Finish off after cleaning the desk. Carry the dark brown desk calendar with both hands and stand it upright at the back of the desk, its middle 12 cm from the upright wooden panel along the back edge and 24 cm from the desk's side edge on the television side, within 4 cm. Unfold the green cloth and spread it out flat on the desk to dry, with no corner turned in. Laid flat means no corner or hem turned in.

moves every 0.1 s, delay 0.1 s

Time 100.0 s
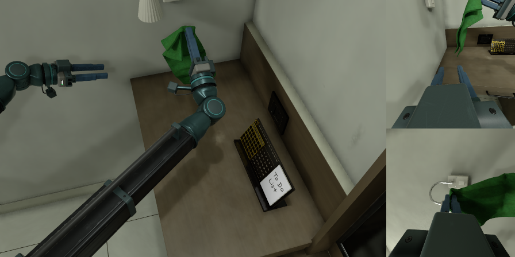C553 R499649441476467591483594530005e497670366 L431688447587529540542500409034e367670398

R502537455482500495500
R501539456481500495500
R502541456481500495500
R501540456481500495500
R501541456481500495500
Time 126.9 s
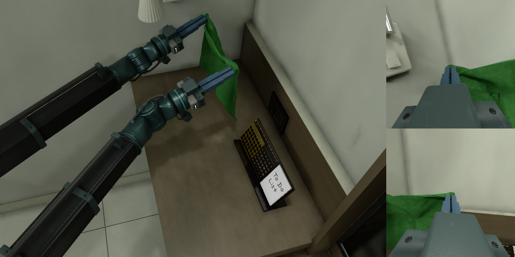C553 R529659414587479545548510413002e462672365 L510659476580479556559514420003e443672422

hold
hold
hold
hold
hold
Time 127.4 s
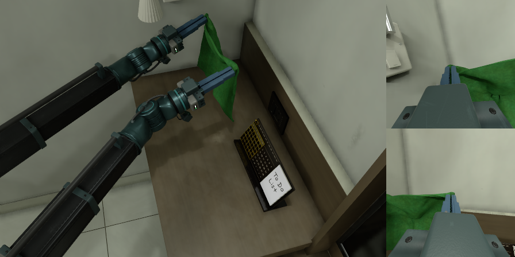C553 R529659414587479545548510413002e462672365 L510659476580479556559514420003e443672422

hold
hold
hold
hold
hold
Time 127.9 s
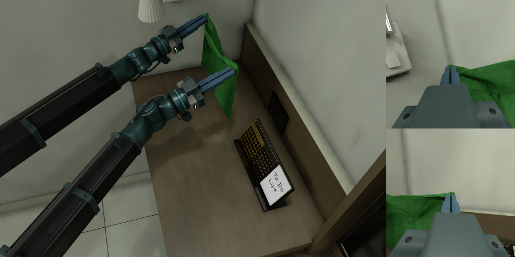C553 R529659414587479545548510413002e462672365 L510659476580479556559514420003e443672422

hold
hold
hold
hold
hold
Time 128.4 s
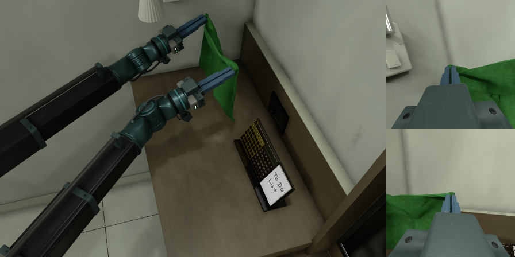C553 R529659414587479545548510413002e462672365 L510659476580479556559514420003e443672422

hold
hold
hold
hold
hold
